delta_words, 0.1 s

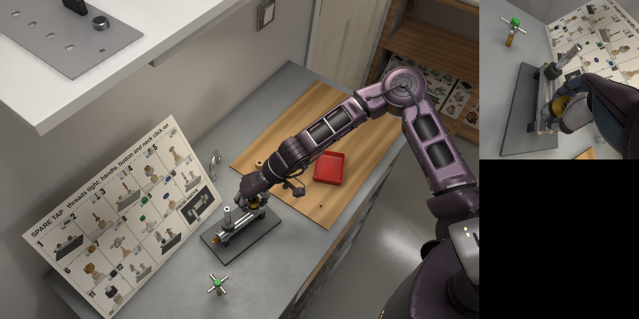R 24 875 520, 0 100 0, -98 0 -19, 31, tips 13 17 105, 21 60 105, 5 61 106, -8 35 47, -18 34 43. Base. Camera 965, -1 79 61, 100 1 0

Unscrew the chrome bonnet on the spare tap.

R right 1 down 1 cw 11 open 6t500496500i500504500m500504500r500499501l501499500 B500500500
